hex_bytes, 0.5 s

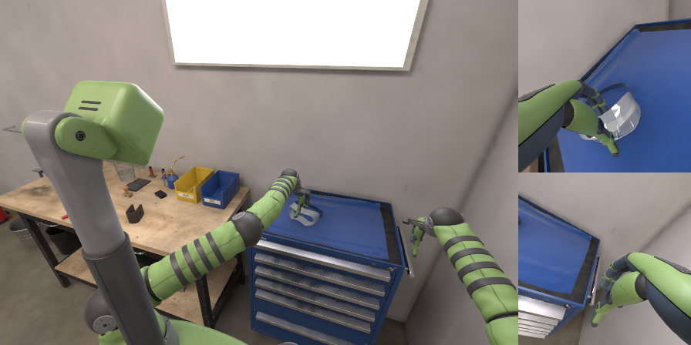R 557 650 635, 4 100 7, 48 -8 87, 51, tips 14 8 146, 23 74 144, 6 73 144. L 197 735 950, -3 100 -4, -63 -5 -77, 59, tips 15 -4 146, 23 -77 144, 7 -79 144. Camera 1761, 0 48 88, 100 1 0

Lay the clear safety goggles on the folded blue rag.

8008008008008008009238008008008008008008008008008008008008008008005347FF8777E6800779800801789801
